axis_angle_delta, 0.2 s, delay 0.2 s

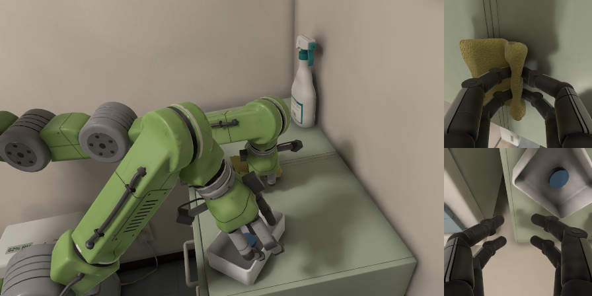R 659 -113 93, 42 -1 -91, 4 100 0, 37, tips 18 -26 147, 18 26 147, -18 26 146, -18 -26 147. L 711 154 -8, 2 42 -91, -4 -91 -42, 3, tips 18 8 145, 18 -11 146, -18 -10 146, -18 10 146. Camera 583 -473 556, 6 80 -59, 98 -15 -11

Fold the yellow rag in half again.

right position: 0.0 0.0 0.0; rotation: -0.99 -0.02 0.10 0.1; thumb: 0.0 0.0 0.0; index: 0.0 0.1 0.0; middle: 0.0 0.0 0.0; ring: 0.0 0.0 0.0
left position: -0.4 3.5 4.5; rotation: -0.76 -0.44 -0.48 0.6; gripper: 0.0; thumb: 0.0 -2.7 -1.6; index: 0.0 3.9 -2.7; middle: 0.0 4.0 -2.7; ring: 0.0 -3.9 -2.7
